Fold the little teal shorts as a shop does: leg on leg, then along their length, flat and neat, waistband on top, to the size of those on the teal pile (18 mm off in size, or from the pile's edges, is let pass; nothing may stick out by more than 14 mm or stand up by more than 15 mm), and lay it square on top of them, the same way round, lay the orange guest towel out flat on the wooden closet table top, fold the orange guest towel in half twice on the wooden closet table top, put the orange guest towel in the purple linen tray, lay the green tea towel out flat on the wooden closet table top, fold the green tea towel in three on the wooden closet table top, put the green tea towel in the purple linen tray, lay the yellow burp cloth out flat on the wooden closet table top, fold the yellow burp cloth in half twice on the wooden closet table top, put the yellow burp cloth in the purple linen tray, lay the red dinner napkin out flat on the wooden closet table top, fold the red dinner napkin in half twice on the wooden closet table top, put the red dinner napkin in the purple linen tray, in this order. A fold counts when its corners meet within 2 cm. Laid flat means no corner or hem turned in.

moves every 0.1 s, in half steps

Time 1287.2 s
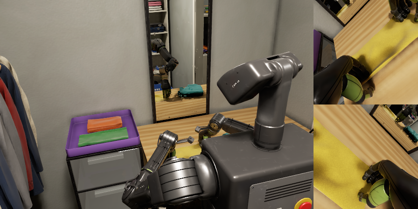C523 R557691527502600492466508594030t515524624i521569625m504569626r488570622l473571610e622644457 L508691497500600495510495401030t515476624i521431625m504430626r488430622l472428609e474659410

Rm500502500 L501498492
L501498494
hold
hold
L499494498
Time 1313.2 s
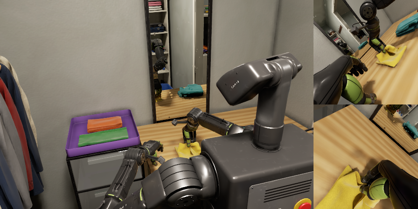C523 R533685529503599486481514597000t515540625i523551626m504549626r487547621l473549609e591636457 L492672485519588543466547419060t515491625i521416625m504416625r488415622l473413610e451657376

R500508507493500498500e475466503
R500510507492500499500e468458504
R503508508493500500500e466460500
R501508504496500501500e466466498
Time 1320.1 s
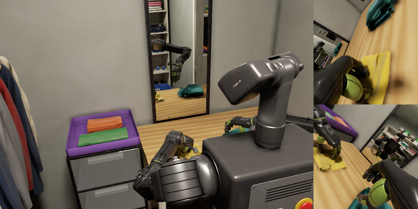C523 R589666518472591529437459566039t515520624i521574625m504574625r487575621l473576609e674626438 L530691518492596528437516424029t514475624i521431626m504430625r487430622l473428610e483655420

L501498502497504502500t501508500i500496500m500496500r500496500l500496500
L502498503497504502500t501509500i500495500m500496500r500495500l500495500
L505498504497504502500t501510500i500495500m500495500r500495500l500495500
L506498505498504504500t501510500i500495500m500495500r500495500l500495500
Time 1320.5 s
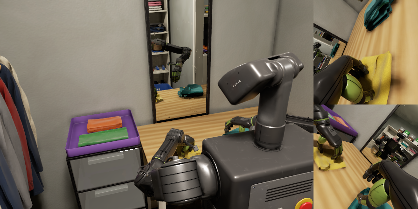C523 R589666518472591529437459566039t515520624i521574625m504574625r487575621l473576609e674626438 L531691519490596526434513426044t515483624i521425626m504425625r487424622l473422610e485653422

L506498505t501511500i500495500m500495500r500495500l500495499
L505498504498502501500t501510500i500495500m500495500r500495500l500495499
L505498504498502501500t501510500i500494500m500494500r500494500l500495500
L505498504498502501500t501508500i500494500m500494500r500494500l500494500
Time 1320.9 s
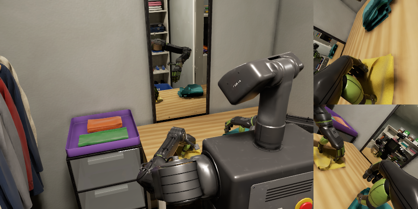C523 R589666518472591529437459566039t515520624i521574625m504574625r487575621l473576609e674626438 L532691520489596524433511427061t515494624i521418626m504418625r487418622l473415609e487651424

L506498505t501508500i500494500m500494500r500494500l500495500
L505498504500502500500t501509500i500493500m500493500r500493500
L505498504t501508499i500494499m500494499r500494500l500497500
L505498504498502501500t500509499i500492500m500492500r500492500l500495499
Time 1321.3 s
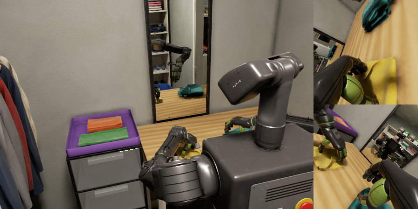C523 R589666518472591529437459566039t515520624i521574625m504574625r487575621l473576609e674626438 L534691522489596524432510427078t516504624i521410625m504410625r487410622l473410609e489650426

L505498504t500506499i500495500l500495498
L505496504t500506499i500494500m500494500r500494500l499493497
L504496502m500496500
L504496502t500504500i500494500m500494500r500494500l499493497
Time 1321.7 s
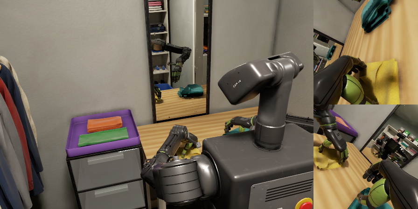C523 R589666518472591529437459566039t515520624i521574625m504574625r487575621l473576609e674626438 L535691523489597523432509428092t515510623i521403626m504403625r487403622l472404607e490649427

L504496502t500499501l499494497
L505496504502502499500t500499501i500496500m500495500r501494500l500494497
L505498504i500497500m500496500l500495497
L504498502t500501500i500496499m500496500r500496500l500495497
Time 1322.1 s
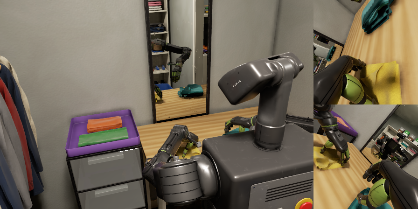C523 R589666518472591529437459566039t515520624i521574625m504574625r487575621l473576609e674626438 L536691524489597524431510428096t515511623i521397625m504397626r488396622l473399604e492648428

L503496500t500501500m500497500
hold
hold
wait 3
R495496496 L498498497
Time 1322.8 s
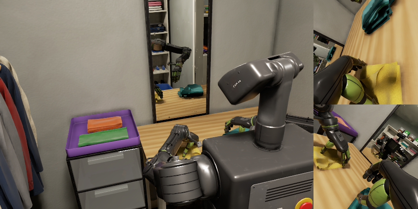C523 R589666518472591529437459566039t515520624i521574625m504574625r487575621l473576609e674626438 L536691524489597524431510428096t515511623i521395624m504395626r487394622l473399604e492648428

hold
R496498495
hold
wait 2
L499492498
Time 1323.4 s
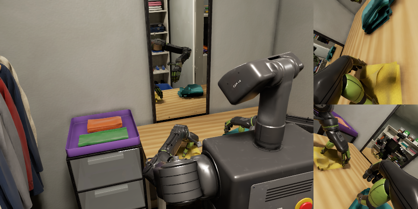C523 R589666518472591529437459566039t515520624i521574625m504574625r487575621l473576609e674626438 L536691524489597524431510428096t515511623i521395624m504395626r487394622l473399604e492648428

L499484498498500501500
L497478500
L498478497498502501500t500495501i500505501m500504500r500504500l499501501
L498482497500500503500
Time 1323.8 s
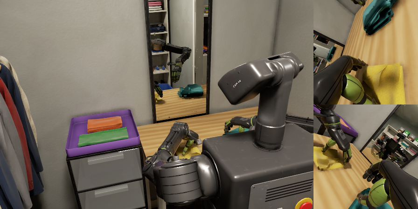C523 R589666518472591529437459566039t515520624i521574625m504574625r487575621l473576609e674626438 L536687524489597523431509429096t515510624i521396625m504395626r487395622l473400604e492646429

L495490496501498502500t500490501i500509501m500510500r500509500l499505502
L490496490502498499500t500488500i500511500m500511500r500511500l500508504
L484498485502496496500t500488500i500511500m500511500r500511500l500507503
L480498483504496495500t500489500i500510500m500512500r500511500l500512503
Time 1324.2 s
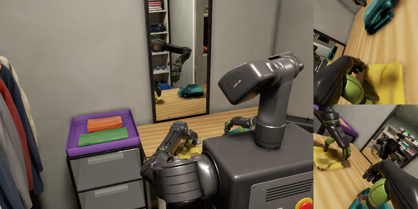C523 R589666518472591529437459566039t515520624i521574625m504574625r487575621l473576609e674626438 L534686523488597523432509427073t515496624i521410626m504408625r487408622l472407608e489648427

L477498479505496496500t500487500i500511500m500512500r500511500l500515501
L479498481505496496500t500487500i500511500m500512500r500511500l500513500
L482498486503496498500t500490500i500511500m500512500r500512500l500511500
L489500491502496496500t500491500i500512500m500512500r500512500l500513500
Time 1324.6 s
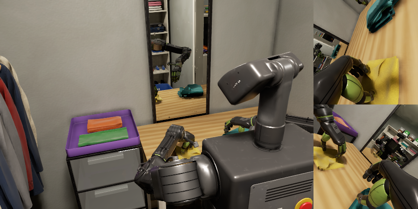C523 R588666518472591529437459566039t515520624i521574625m504574625r487575621l473576609e674626438 L530686520490596526434514426044t515482625i521423626m504423626r487421622l472424609e484651423

L494502495t500491500i500513500m500513500r500513499l500511500
L496508495t500490500i500507500m500506500r500511499l500505500
L498512497t500496500i500506500m500506500r500506500l500502500
L499514498t500496500r500503500
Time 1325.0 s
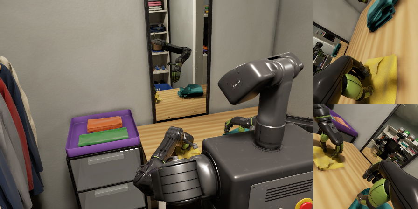C523 R589666518472591529437459566039t515520624i521574625m504574625r487575621l473576609e674626438 L529688519491596526435515425023t515472625i521435626m504434626r487435621l472433609e484652422

L500512497t500497499i500504499m500502499
L500510497t501489497i500506498m500503499r500501500
L500506497t500498500i500500499m500501500
L500504497i500498501
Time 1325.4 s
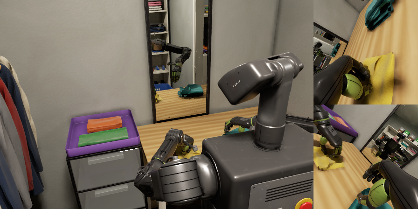C523 R589666518472591529437459566039t515520624i521574625m504574625r487575621l473576609e674626438 L530691519491596526435515425011t516465623i521440624m504438625r487436622l472434609e485653422

L499504498i500497501
hold
Lt500502500
L496502498
hold
Lt500503501
hold
Lt500504501i500499500m500499500r500499500l500499500
L497502500t500505501
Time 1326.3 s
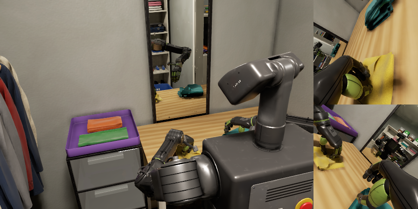C523 R589666518472591529437459566039t515520624i521574625m504574625r487575621l473576609e674626438 L530691519491596527435515425016t515468624i521437625m504437625r487436622l472434609e485653422

L498502501498502501500t500507501i500497500m500497500r500497500l500497500
L500502500496504505500t500508501m500497500
L500502500496504505500t500510501i500495500m500495500r500495500l500496500
L501502502495504504500t500510500l500497500
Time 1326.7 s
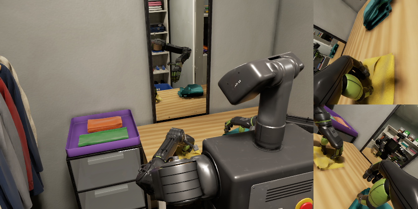C523 R589666518472591529437459566039t515520624i521574625m504574625r487575621l473576609e674626438 L530691520489596525433512426025t515473625i521434625m504434625r487433622l473431609e486652423

L502502503497506502500t500511500i500495500m500495500r500495500l500495500
L502502503497506502500t500510500i500496500m500496500r500496500l500496500
L501502502497504502500t501511500i500495500m500494500r500495500l500494500
L504502502497504502500t501510500i500495500m500495500r500495500l500495500
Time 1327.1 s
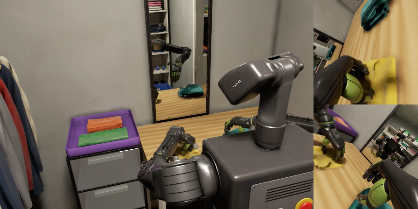C523 R589666518472591529437459566039t515520624i521574625m504574625r487575621l473576609e674626438 L531691521488597523430509429040t514482624i521428625m504428625r487427622l473425609e488650426

L506502501498504501500t501510500i500494500m500494500r500494500l500494500
L506502501r500496500
L503502500498502501500
Lt502503500
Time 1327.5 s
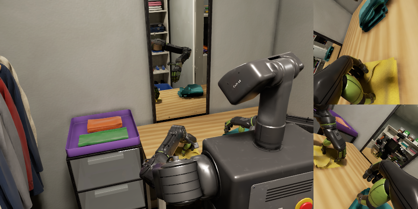C523 R589666518472591529437459566039t515520624i521574625m504574625r487575621l473576609e674626438 L533691522488597522429507430052t514489624i521422625m504422625r487422622l473420609e490648427

Lt502500500i500501500m500501500r500503500l500504500
Lt502492500i500503500m500502500r500506500l500506500
Lt502486499i500506499m500503499
L498500497t502482498i500507499m500504499l500503500
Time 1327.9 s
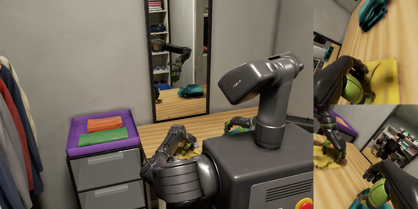C523 R588666518472591529437459566039t515520624i521574625m504574625r487575621l473576609e674626438 L533692522487597522429506430045t514485624i521425625m504424625r487426622l473425609e490648427

Li500506499m500504499r500503500l500503500
Lt501494500m500504500r500504500l500504500
Lt500500501i500502500r500505500l500505500
Lt500503501m500502500r500505500l500504500
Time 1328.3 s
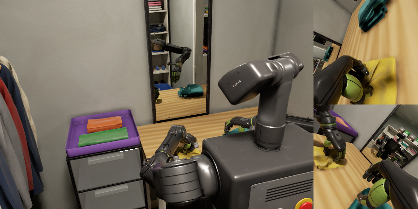C523 R589666518472591529437459566039t515520624i521574625m504574625r487575621l473576609e674626438 L533692522488597522429506430029t516473623i521430624m504428625r487431622l473429609e490648427

Lt500502501m500502501l500504500
Lt500502501r500503500
Lt500503501i500501501
Lm500501500r500502500l500502500
Lt500502500i500502500m500502499r500502500
Lr500502500l500502500
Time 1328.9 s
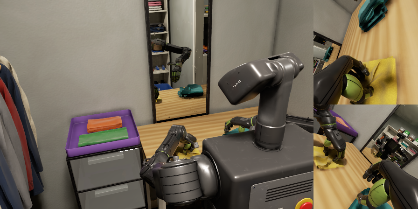C523 R589666518472591529437459566039t515520624i521574625m504574625r487575621l473576609e674626438 L533692522488597522429507430028t515475624i521432625m504431625r487437622l473434609e490648427

Lm500502500
hold
L499500498m500500501
L500500500t500505501i500496501m500496500r500494500l499495501
L501500502t500508501i500493501m500492500r500490500l499489500
L504500502500502500500t500514501i500485501m500485500r500484500l500485500
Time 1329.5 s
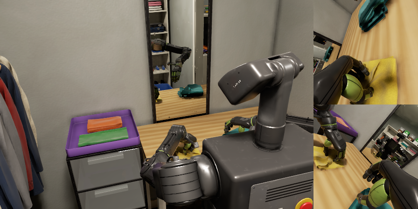C523 R589666518472591529437459566039t515520624i521574625m504574625r487575621l473576609e674626438 L533692522488597522429506430032t515477624i521430626m504429625r487432622l472430610e490648428

L504500502t500508501i500492500m500493500r500489500
L504500502498502501500t500516500i500485499m500489500r500487500l501490500
L504500502498502501500t501511500i500492499m500497500r500494500
L504500502t501518499i500485499m500490500r500489500l500493499
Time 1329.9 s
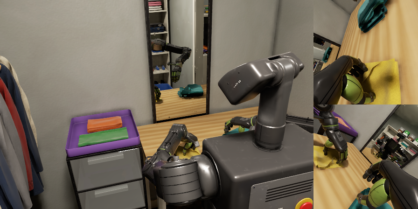C523 R589666518472591529437459566039t515520624i521574625m504574625r487575621l473576609e674626438 L534692523487597521428505431060t514490624i521414625m504416626r487417622l473415610e492647429

L504500502501502502500i500496500m500495500r500495500l500495499
L507500502t502516498i500494500m500491500r500491500l500493498
L508498504500502500500t502514498i500496500m500492500r500492500l500493498
L508498504t502513498i500494500m500492500r500491500l500493498
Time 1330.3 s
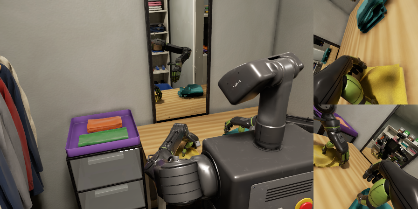C523 R588666518472591529437459566039t515520624i521574625m504574625r487575621l473576609e674626438 L536692524486597521427504432085t515507623i521406625m504407626r487407622l473407608e494645430

L507496502500502500500t502511498i500493500m500492499r500492500l499492496
L507496502502502499500i500497501m500494500r500494500
L505494504t501506498i500498501m500493500r500494499l499493497
L504490502t499497501i500496499
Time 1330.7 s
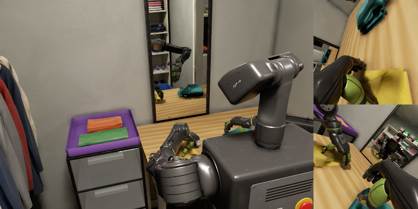C523 R589666518472591529437459566039t515520624i521574625m504574625r487575621l473576609e674626438 L537692526487597521426504433096t517518621i521400626m504398625r487398622l473402606e496644431

L503482500t499495502r500496500l499494497
L502472499t499494503
L502466499500500500500i500496499m500499500
L500466497
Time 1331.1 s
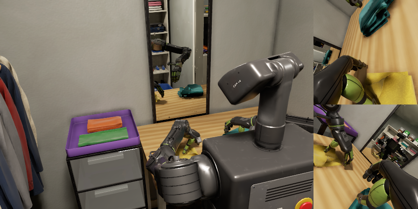C523 R589666518472591529437459566039t515520624i521574625m504574625r487575621l473576609e674626438 L538687526487597521426505433096t515513623i521399626m504395625r487394622l472396603e496643432

L499470498
L499476498
L500484497
hold
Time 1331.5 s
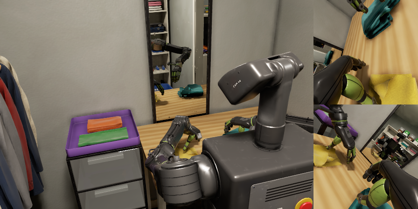C523 R589666518472591529437459566039t515520624i521574625m504574625r487575621l473576609e674626438 L538682526487597521426505433096t516512623i521396625m504395625r487394622l472396602e495641433

hold
hold
L501496494501496494500
L502494493502492489500t499499501r500501500l500501500
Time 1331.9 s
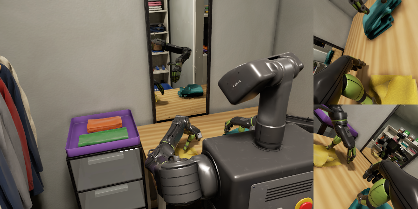C523 R589666518472591529437459566039t515520624i521574625m504574625r487575621l473576609e674626438 L539682526489597521427507431096t516512623i521396625m504395625r487394622l472396603e495642432

L504492492504484482500
L506492491508480477500i500501500m500501500
L505494489507478475500l501502501e482530476
L505496489507478475500t500499500r500501500
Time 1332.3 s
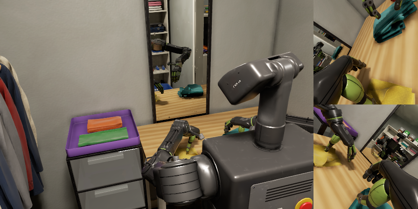C523 R588666518472591529437459566039t515520624i521574625m504574625r487575621l473576609e674626438 L540681525502597525441521422096t515510624i521400626m504396625r487395622l472398603e491648428

L504496492508478474500
L504498492507478475500i500496499m500501500l500501501
L501500494505482479500
L500506497504488485500l499500500
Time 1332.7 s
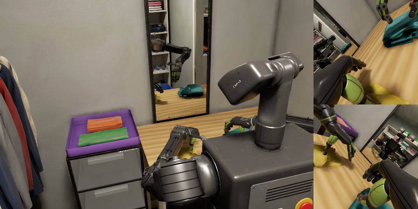C523 R589666518472591529437459566039t515520624i521574625m504574625r487575621l473576609e674626438 L542681524514594530457533416096t515509624i521398625m504396625r487396622l473399604e490655423

L500514497l499498499
L502522499
L502520499
L502514499
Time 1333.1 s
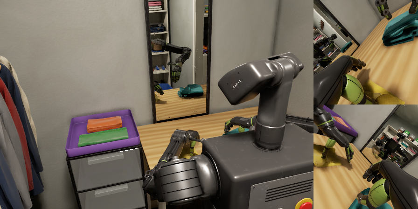C523 R589666518472591529437459566039t515520624i521574625m504574625r487575621l473576609e674626438 L542685524515594531458534416096t515509624i521397625m504396625r487396622l472397603e492657421

L502506503
L503502508
L505498511
L506498515
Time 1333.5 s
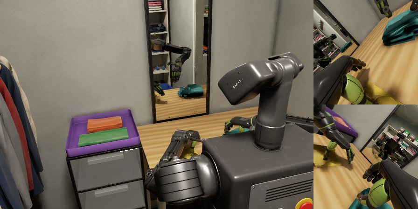C523 R589666518472591529437459566039t515520624i521574625m504574625r487575621l473576609e674626438 L543686526515594531458534416096t515509624i521397625m504396625r487396622l472397603e493656422

L506496518
L506496518
L504496519
L505498521
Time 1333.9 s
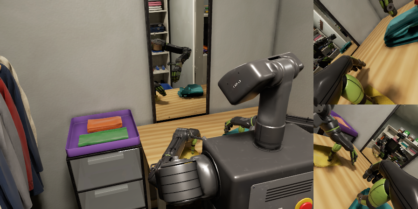C523 R589666518472591529437459566039t515520624i521574625m504574625r487575621l473576609e674626438 L545686531515594531458534416096t515509624i521397625m504396625r487396622l472397603e497652426

L503498518
L501498512
L501496504
hold
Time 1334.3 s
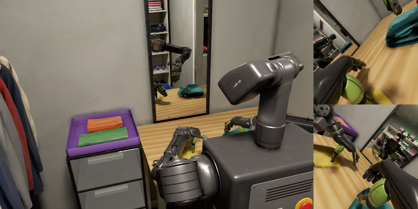C523 R589666518472591529437459566039t515520624i521574625m504574625r487575621l473576609e674626438 L545686534515594531458534416096t515509624i521397625m504396625r487396622l472397603e499650429

hold
L498488497
L498478497
L498470494500496500500
L497470490500490500500
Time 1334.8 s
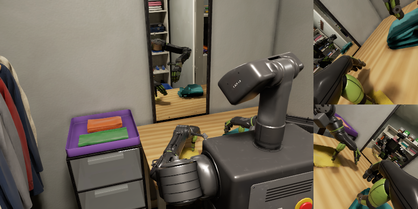C523 R589666518472591529437459566039t515520624i521574625m504574625r487575621l473576609e674626438 L545683533515594531459534415096t515509624i521397625m504396625r487396622l472397603e499649428

L499476481500484500500
L499484471500480500500
L498486464500478500500
L496490461500478500500
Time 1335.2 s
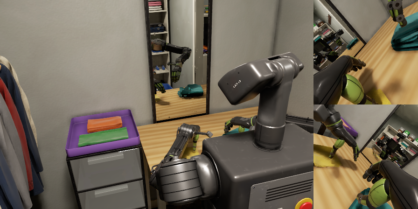C523 R589666518472591529437459566039t515520624i521574625m504574625r487575621l473576609e674626438 L545679528510594533471534410096t515509624i521397625m504396625r487396622l472397603e498655424

L496494461500478500500
L494498462500478500500
L497498462500476500500
L497502462500476500500
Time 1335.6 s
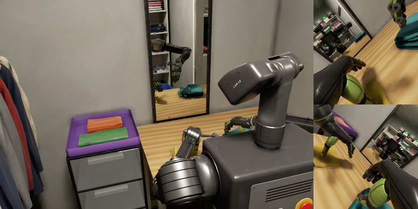C523 R589666518472591529437459566039t515520624i521574625m504574625r487575621l473576609e674626438 L544679520505594534487534407096t515509624i521397625m504396625r487396622l472397603e500662418

L497504462500476500500
L496506464500476500500e516518478
L498506470500480500500e508512487
L498506477498486501500e502506493
